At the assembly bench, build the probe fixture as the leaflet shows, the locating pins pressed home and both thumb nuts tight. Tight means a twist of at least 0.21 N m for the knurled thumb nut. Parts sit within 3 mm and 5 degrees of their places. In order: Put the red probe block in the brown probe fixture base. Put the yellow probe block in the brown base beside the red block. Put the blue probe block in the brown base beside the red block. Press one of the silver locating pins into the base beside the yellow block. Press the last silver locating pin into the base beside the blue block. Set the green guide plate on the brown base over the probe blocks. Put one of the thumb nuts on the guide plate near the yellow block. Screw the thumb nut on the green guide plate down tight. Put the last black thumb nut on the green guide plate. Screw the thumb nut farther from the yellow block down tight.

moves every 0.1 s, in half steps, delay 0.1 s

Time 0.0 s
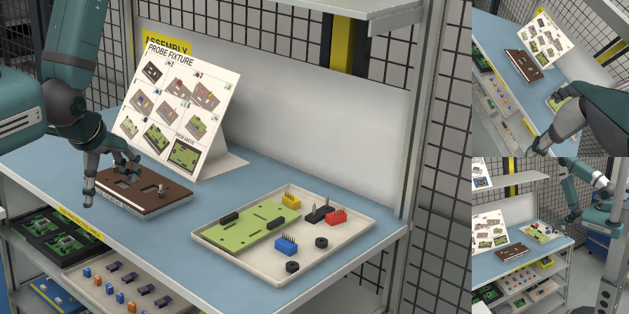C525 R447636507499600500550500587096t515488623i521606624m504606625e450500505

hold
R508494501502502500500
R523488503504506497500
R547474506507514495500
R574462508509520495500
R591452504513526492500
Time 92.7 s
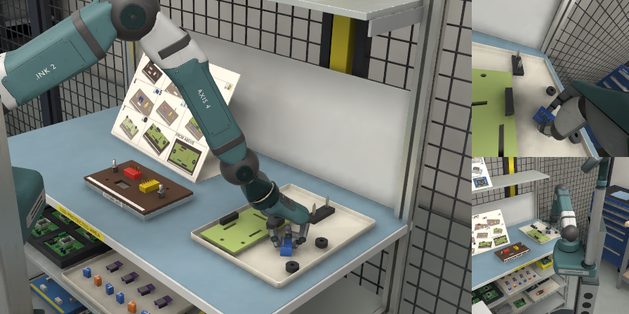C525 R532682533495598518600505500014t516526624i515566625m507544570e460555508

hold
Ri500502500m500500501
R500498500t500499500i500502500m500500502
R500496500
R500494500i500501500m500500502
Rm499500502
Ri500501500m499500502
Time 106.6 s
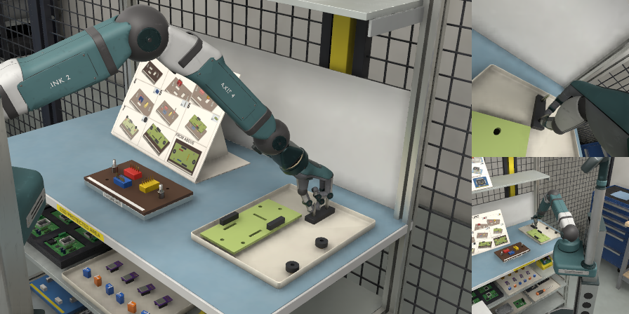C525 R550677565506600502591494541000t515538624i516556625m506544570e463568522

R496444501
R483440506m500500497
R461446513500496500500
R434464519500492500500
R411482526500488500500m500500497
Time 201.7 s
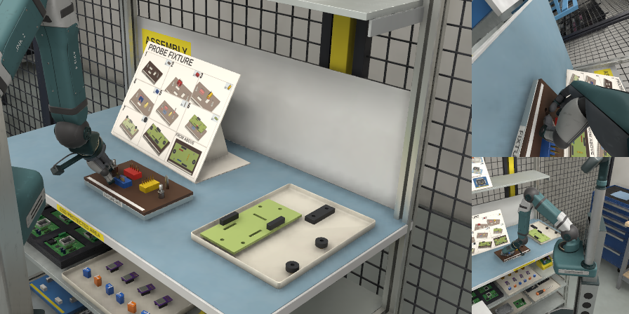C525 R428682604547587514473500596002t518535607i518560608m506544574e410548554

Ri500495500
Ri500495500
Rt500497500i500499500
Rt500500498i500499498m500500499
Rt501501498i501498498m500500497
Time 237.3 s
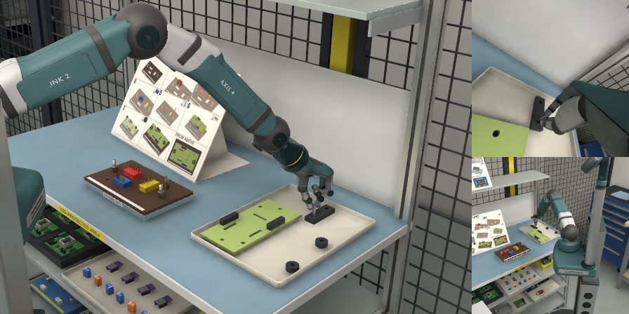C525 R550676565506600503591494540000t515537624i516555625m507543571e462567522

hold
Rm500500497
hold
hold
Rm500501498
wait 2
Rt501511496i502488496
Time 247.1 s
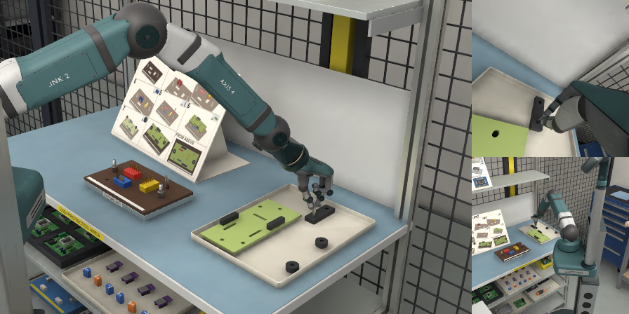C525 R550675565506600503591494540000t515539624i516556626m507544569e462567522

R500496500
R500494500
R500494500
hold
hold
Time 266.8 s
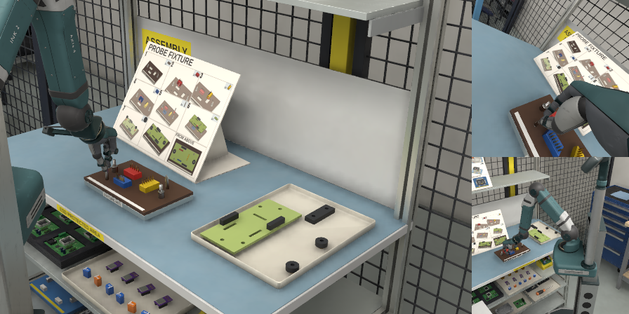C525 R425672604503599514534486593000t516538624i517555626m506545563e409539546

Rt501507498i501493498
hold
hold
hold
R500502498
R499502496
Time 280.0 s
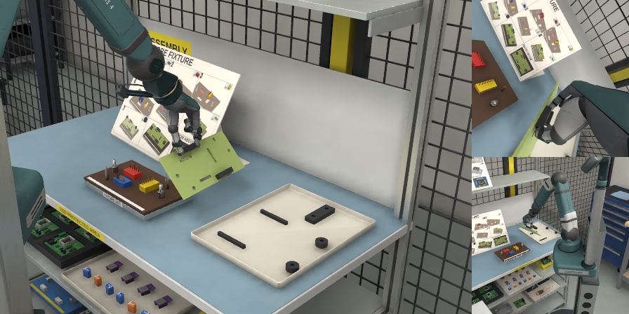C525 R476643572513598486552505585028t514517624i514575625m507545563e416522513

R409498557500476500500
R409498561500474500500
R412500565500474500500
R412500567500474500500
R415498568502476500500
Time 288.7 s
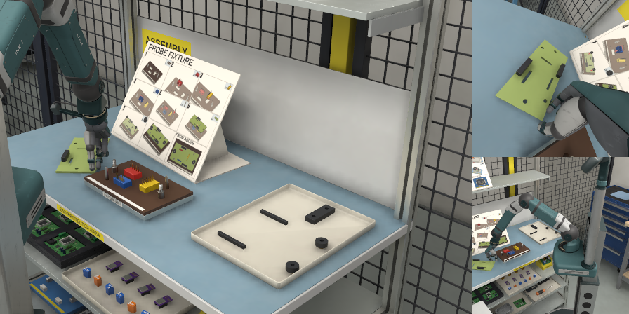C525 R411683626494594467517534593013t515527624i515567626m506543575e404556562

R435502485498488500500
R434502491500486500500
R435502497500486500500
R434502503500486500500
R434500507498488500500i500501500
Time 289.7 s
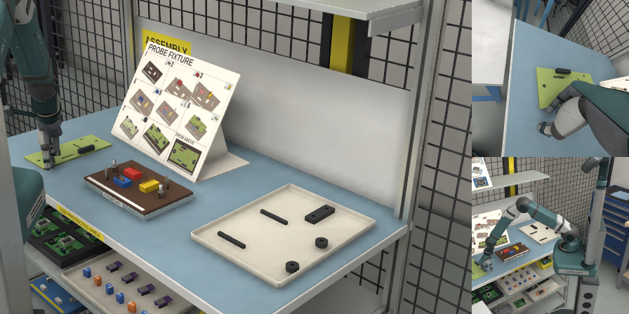C525 R379683629502594465494535594011t515527624i516564625m506543574e387557563

R446500534502492500500i499505501
R448502535500492500500
R451500539500492500500
R456502544500492500500
R460502548502494500500i499506501
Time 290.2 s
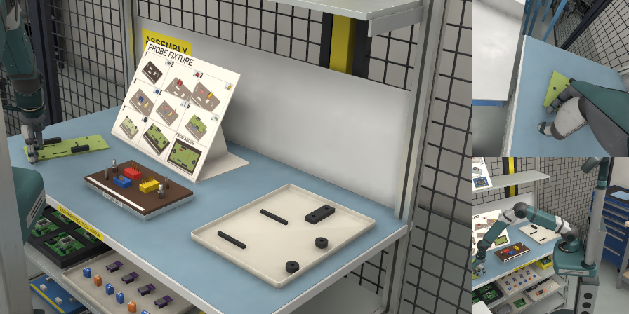C525 R368683637504594466488535593012t515527624i515565625m506543574e382562566

R464502549502496500500
R467502551500496500500
R471502552i499507502
R477502552500498500500
R484502545
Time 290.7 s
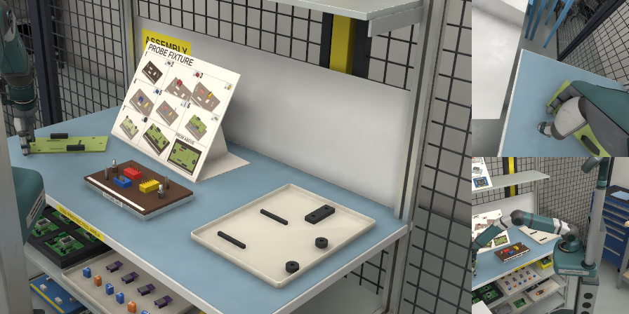C525 R360683650506594466485535592012t515527624i515564625m506543574e377572570

R487502536i500507501
R491502525502500500500
R496502517i499507501
R499502508
hold
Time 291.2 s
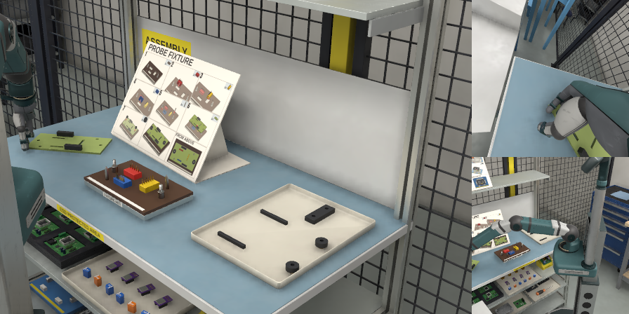C525 R357683657506594466484534593013t515527624i515567626m506543574e376582572

R502502502500500500500i499506500
R502502500
hold
R501502504
R499502510
R500502516i499504500
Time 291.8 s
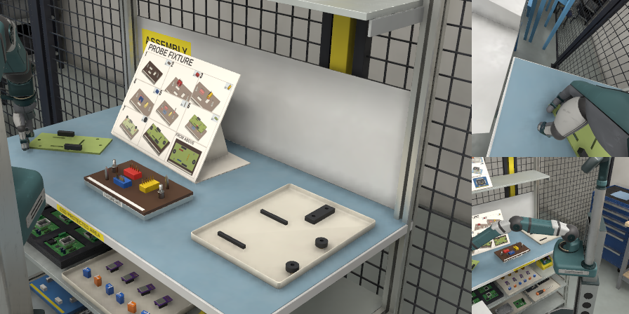C525 R357683658506594466484534593013t515527624i515568625m506543574e376582572

R499502518
R499502520i499504501
R499502518
R498502516
R498502512i499504501
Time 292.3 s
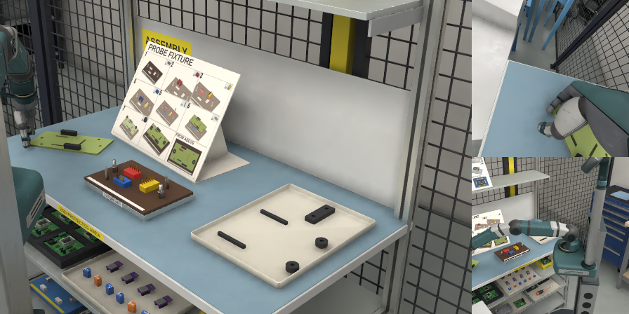C525 R357683662506594466484534593013t515527624i515566625m506543574e376588573

R499502508
hold
hold
R499490494500498500500
R500474488502500500500
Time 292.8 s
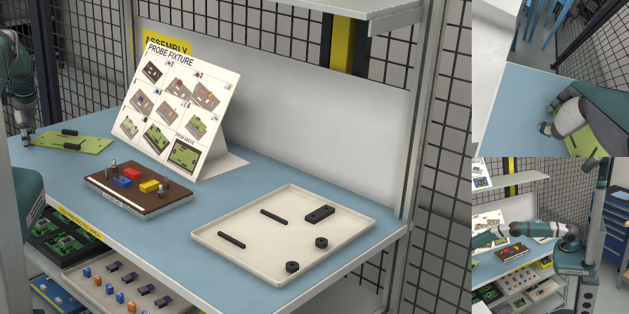C525 R356683663506594466484534592013t515527624i515568626m506543574e376590574

R516452496506506503500i500502500
R535438507513512504500i501497499
R557454518517520508500
R570480525523526509500i500497500
R577496528526526511500
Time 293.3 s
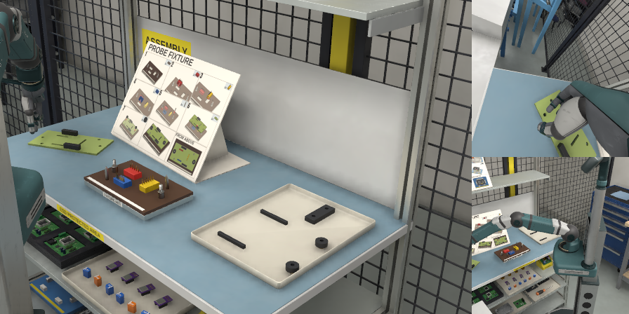C525 R366672666498598478495522597013t515527624i515567625m506543574e381575571

R579496528528526510500i500499500
R578496526525526509500
R574498524525524509500
R557500518521518507500
R540498513515512504500
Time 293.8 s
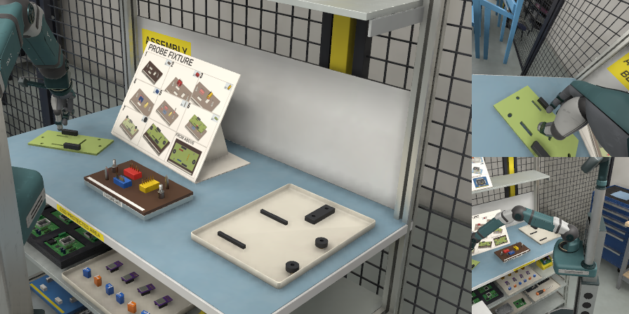C525 R382672672488599500514502599013t515527624i515566625m506543574e389570570

R521498507
R508500501502502502500
hold
R500500500500500500500
hold
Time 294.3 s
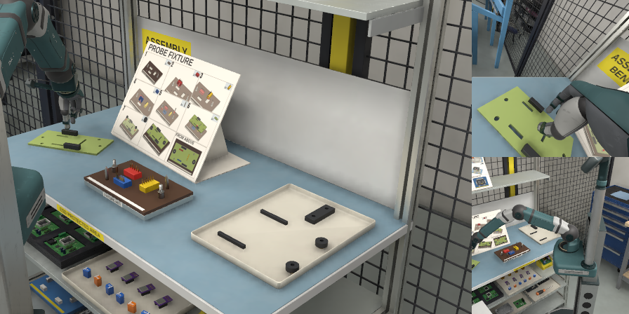C525 R386671674487599505518497598013t515527624i515566625m506543574e391570570

hold
Ri500501500
Rt500493501i499510500m499501504
Rt498472501i500530498m498513524
Rt498456495i500550489m497546540
Rt500448483i504548483m497577529
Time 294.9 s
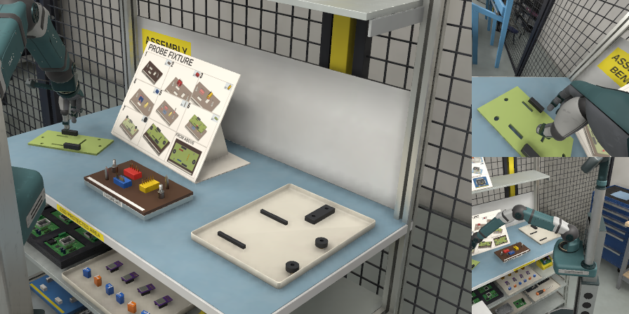C525 R386672674487599505517497598029t515518626i515578626m506545583e391570570

Ri504529487m498573507
Rt500480487i505516490m501544492
Rt501493494
Rt501497496i502504497
R500502500t501502502i501493506m501495505
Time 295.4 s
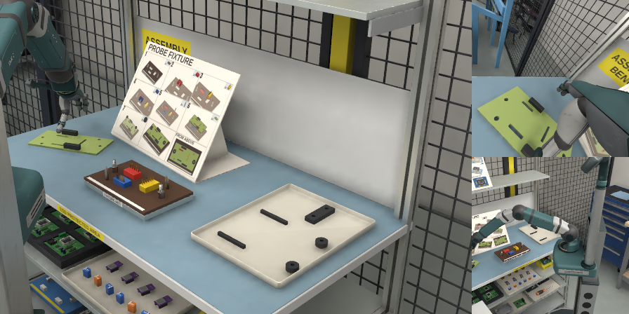C525 R386672674487599505517497598096t514465608i520629608m504629609e391570570

R500510498t500511509i500487510m500489510
R500520498t500512510i500487510m500488510
R500526498500502502500t500511507i500494504m500494504
R500526500i500498502m500497502
R502524500i500495502m500496501
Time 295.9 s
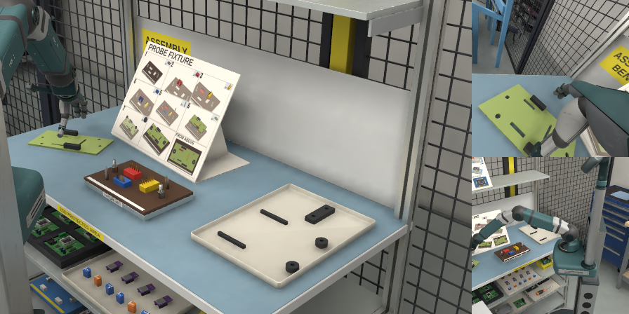C525 R386675673487599505518497598096t515476617i521617618m504618618e391572571

R502520500t500494496i500498502m500497502
R500520500t500498499i500499501
R500520500t500505502i500498500m500499500
R500518500t500519507i500487504m500494502
R500516500t500501500i500501499m500500501
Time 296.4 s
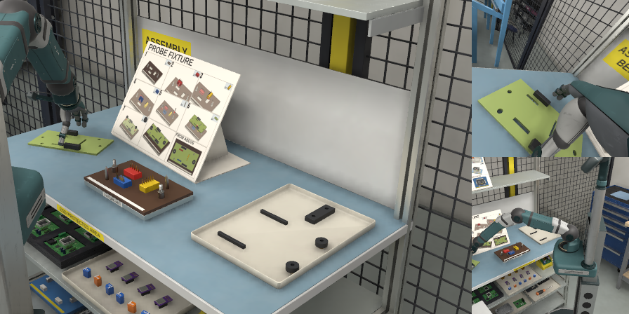C525 R386681674487599505518497598096t515480618i521612620m504615620e391576572

Rt500503501i500499501m500499501
Rt500492497i500507498m500503499
hold
Rt500504503i500492504m500489504
Rt500510506i500488506m500488505
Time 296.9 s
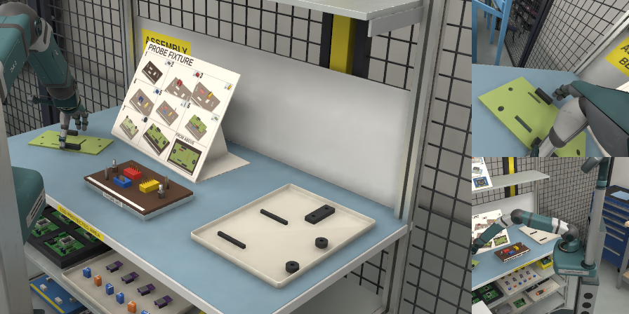C525 R386683673487599505518497598096t515481619i521613620m504615620e391577572

Rt500512505i500488505m500489504
Rt500513503i500490502m500492502
Rt500504501i500497500m500487500
Rt500497499i500499501m500488500
Rt500503501i500493502m500501500
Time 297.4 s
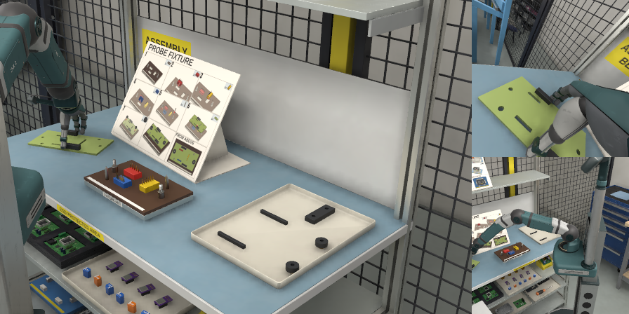C525 R386683673486599505518497598095t515489623i521603624m504595625e391577572

Rt500522504i500481503m500499500
Rt501541503i499471502m500494500
Rt501546501i499468502m500489500
Rt501549501i499464500m500487499
Rt501549499i499461498m500490498
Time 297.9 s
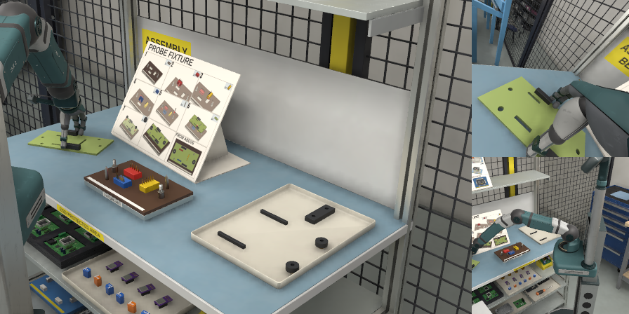C525 R386683673486599505519498598086t515493624i521602625m504585626e391577572

Rt502548500
Rm500498500
hold
hold
R500486502
R500468500
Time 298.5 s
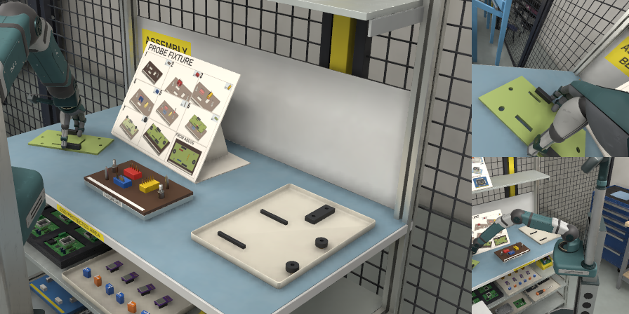C525 R386682673486599504519498598082t515494625i521603624m504578624e391577572

R500446500t503545500i499458500
R500432498
R505426495
R512432484500502500500t506544500
R531450461500504500500
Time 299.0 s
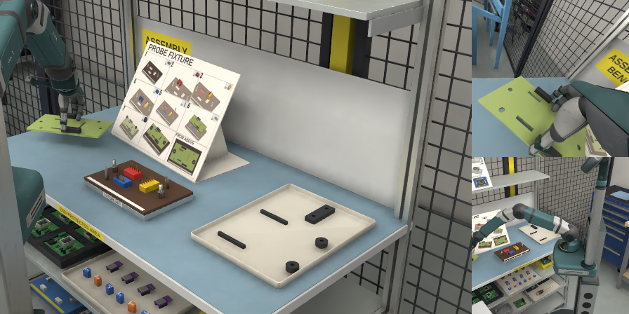C525 R387668673487599505519497598081t512495625i522604624m504578624e391568569

R552468436500508500500
R565486418498510500500
R571494412498512500500
R573498411498512498500
R575498411498514498500
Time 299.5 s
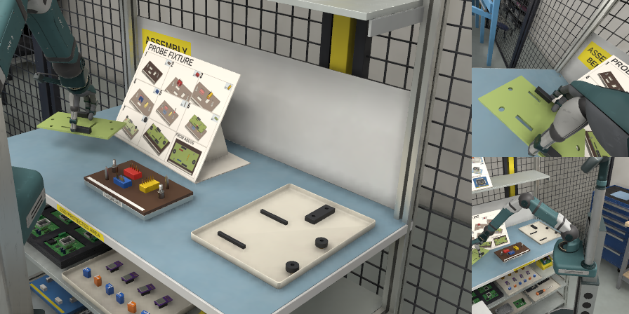C525 R401662655487599507527497596081t514495625i522603624m504578624e396552560

R576500409496514501500t506544500i497457499
R576500409496516501500
R576500409498516500500
R576500409498518500500
R576500409498518500500
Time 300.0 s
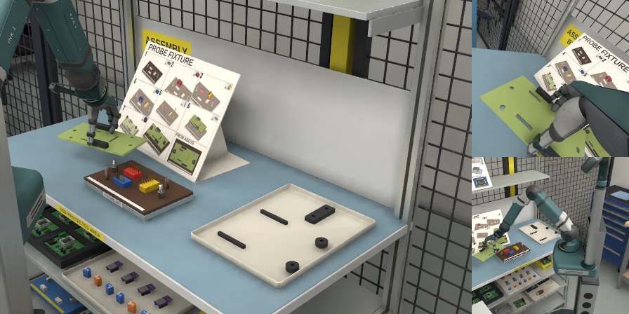C525 R419662631488599507540498592081t516495625i520603623m504578624e404541550

R576498409496518501500
R576498409498520500500
R576500409498522500500
R573502413498520500500
R566502422498518500500
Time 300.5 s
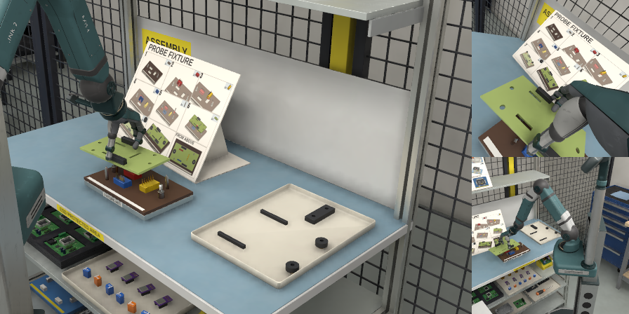C525 R437662608489599508556499583081t516494625i520603623m504578624e412534540

R547508445498514500500t503543500i500456499
R530514468498508500500
R514512488
hold
hold
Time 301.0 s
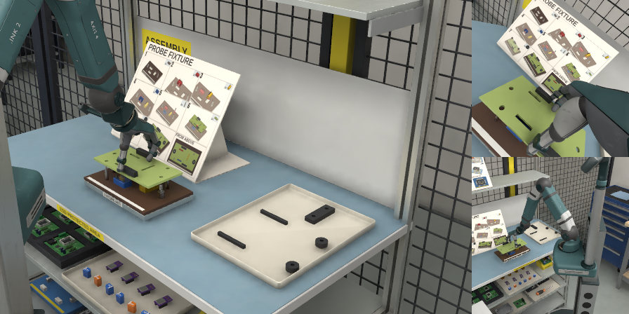C525 R445665598490599508563500578081t516494625i521603623m504578624e416533536

R502498498
hold
R502498500500500500500
hold
R502496500
hold
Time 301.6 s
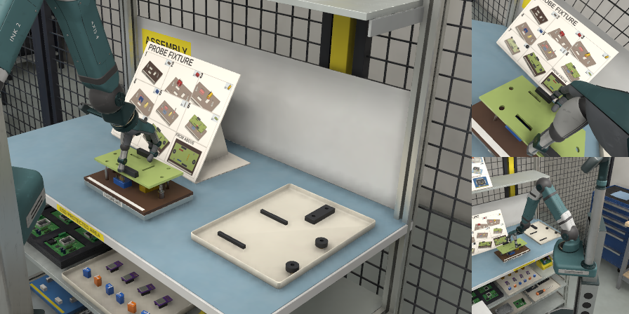C525 R445665598490599508563500578081t516494625i521603623m504578624e417533536

hold
hold
R498502500
R496504499
R495506497498500502500
R495508497t502542500i499455499
